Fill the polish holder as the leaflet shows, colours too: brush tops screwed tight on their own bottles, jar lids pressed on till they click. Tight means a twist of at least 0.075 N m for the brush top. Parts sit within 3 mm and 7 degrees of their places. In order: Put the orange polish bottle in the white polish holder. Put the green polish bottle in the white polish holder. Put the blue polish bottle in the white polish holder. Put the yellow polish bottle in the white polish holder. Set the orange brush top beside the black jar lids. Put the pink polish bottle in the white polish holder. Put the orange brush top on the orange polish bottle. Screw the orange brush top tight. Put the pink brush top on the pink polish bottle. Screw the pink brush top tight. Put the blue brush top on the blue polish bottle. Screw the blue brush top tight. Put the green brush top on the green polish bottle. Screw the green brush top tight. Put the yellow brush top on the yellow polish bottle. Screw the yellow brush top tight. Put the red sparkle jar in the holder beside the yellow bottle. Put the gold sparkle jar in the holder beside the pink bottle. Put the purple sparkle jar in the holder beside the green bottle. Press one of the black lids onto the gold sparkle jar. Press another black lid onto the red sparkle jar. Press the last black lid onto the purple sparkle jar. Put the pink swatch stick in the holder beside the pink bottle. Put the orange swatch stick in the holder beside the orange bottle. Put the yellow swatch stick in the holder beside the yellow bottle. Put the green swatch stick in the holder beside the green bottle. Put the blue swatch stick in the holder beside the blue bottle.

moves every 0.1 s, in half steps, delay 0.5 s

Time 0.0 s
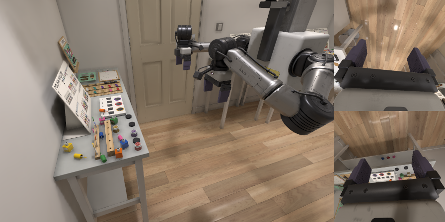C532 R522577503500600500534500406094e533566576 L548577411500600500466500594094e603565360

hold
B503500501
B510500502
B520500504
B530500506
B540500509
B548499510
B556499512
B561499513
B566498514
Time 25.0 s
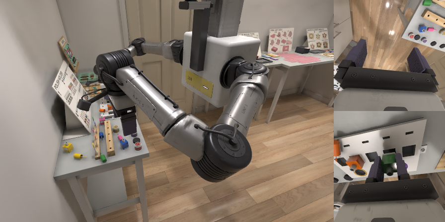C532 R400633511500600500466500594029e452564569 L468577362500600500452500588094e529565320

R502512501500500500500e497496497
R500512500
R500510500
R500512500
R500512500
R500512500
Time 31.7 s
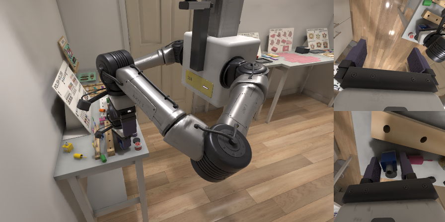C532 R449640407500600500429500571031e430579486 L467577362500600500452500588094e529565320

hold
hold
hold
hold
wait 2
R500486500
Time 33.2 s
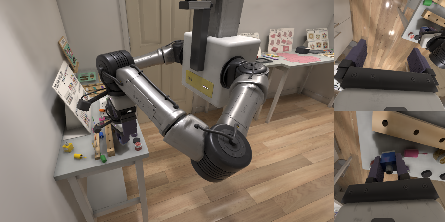C532 R448627410500600499430501571029e429573488 L467577362500600500452500588094e529565320

R452498603500510500500e510492611
R452500603500510500500
R454502604502512501500
R454500604502512501500
R451500604501512498500
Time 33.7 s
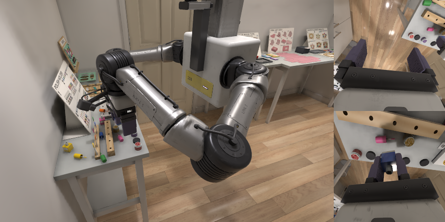C532 R438619432500600500437500577029e427566513 L467577362500600500452500588094e529565320

R451500604501512498500
R451500604500512500500
R454500604500510500500
R454500604500510500500e546486574
R452500603502512501500e547484569
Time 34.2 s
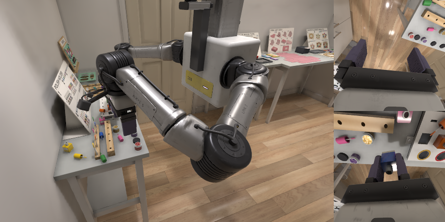C532 R426619460500600500445500583029e433564541 L468577362500600500452500588094e529565320

R452500603502512501500e544484560
R452502603500512500500
R452502603500512500500
R453508601500510500500
R454520597502510501500
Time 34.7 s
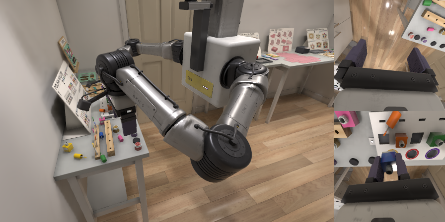C532 R414619487500600500454500589029e446562562 L468577362500600500452500588094e529565320

R464544579502508501500
R474562557500506500500
R486556530500504500500
R494540511
R499520502
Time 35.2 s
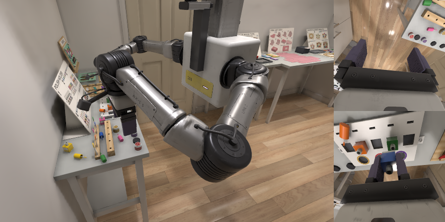C532 R401622514500600500463500593029e456560573 L467577362500600500452500588094e529565320

hold
hold
R500500500
R500504500
R500510500
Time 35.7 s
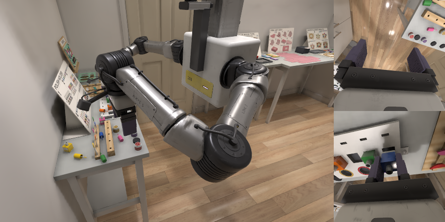C532 R398633522500600500466500594029e456562574 L467577362500600500452500588094e529565320

R501512498
R500512497
R498510499
R500510500
R502512501
R500512500
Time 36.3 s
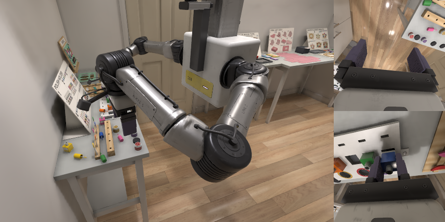C532 R398635522500600500466500594029e456563573 L467577362500600500452500588094e529565320

R500512500
R500510500
hold
R500500500
hold
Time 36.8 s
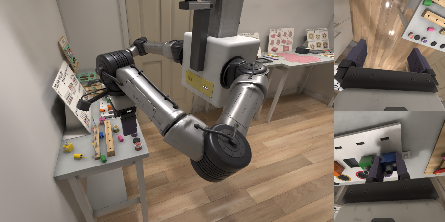C532 R398638522500600500466500594029e456563573 L468577362500600500452500588094e529565320

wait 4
R500500500500500500514
R500500500500500500508
hold
hold
R500498500
R500486500
R500470500
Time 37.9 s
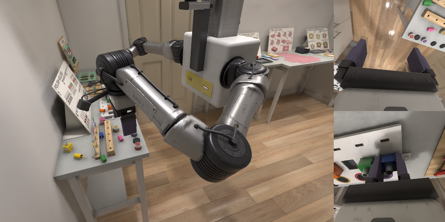C532 R398639522500600500466500594029e455564572 L467577362500600500452500588094e529565320

R501448496500504500500
R505434488501512498509
R511438468501534498500
R519456446501554496500
R523474431499568494500
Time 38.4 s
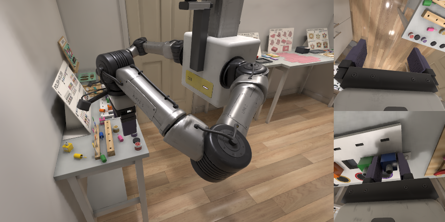C532 R398637522500600500466500594037e456563573 L468577362500600500452500588094e529565320

R524490427499574494500
R525498425499576494500
R524500424498576493500
R521500421497576495500e469502465
R516500420497576495500
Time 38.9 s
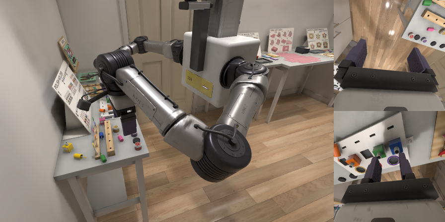C532 R401623514502600500494500600046e454561572 L467577362500600500452500588094e529565320

R513500420495578496500
R513500420495578496500
R510500418495576496500
R507500418497576497500
R503500417496578499500e471508450
